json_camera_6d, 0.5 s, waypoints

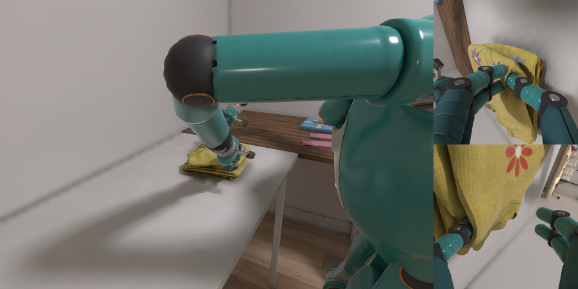R -6 -24 1004, -49 75 -45, -3 -53 -85, 75, tips 0 -47 146, 12 45 147, -12 45 147. L 56 47 857, 23 29 93, -34 92 -20, 0, tips 0 8 146, 12 -6 147, -12 -7 148. Base. Camera 1229, -1 -93 -37
{"right": {"position": [-0.006, -0.024, 1.004], "rotation": [0.872, 0.399, -0.283, -0.031, -0.532, -0.846], "gripper": 0.075, "thumb": [0.000, -0.047, 0.146], "index": [0.012, 0.045, 0.147], "middle": [-0.012, 0.045, 0.147]}, "left": {"position": [0.056, 0.047, 0.857], "rotation": [0.913, 0.266, -0.309, -0.335, 0.921, -0.199], "gripper": 0.000, "thumb": [0.000, 0.008, 0.146], "index": [0.012, -0.006, 0.147], "middle": [-0.012, -0.007, 0.148]}, "base": [0.000, 0.000, 0.000]}

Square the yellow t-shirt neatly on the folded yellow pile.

{"right": {"position": [-0.006, -0.024, 1.004], "rotation": [0.872, 0.399, -0.283, -0.031, -0.532, -0.846], "gripper": 0.074, "thumb": [0.000, -0.046, 0.146], "index": [0.012, 0.046, 0.147], "middle": [-0.012, 0.046, 0.147]}, "left": {"position": [0.054, 0.049, 0.861], "rotation": [0.913, 0.266, -0.310, -0.335, 0.921, -0.199], "gripper": 0.001, "thumb": [0.000, -0.017, 0.132], "index": [0.012, 0.013, 0.137], "middle": [-0.012, 0.013, 0.138]}, "base": [0.000, 0.000, 0.000]}
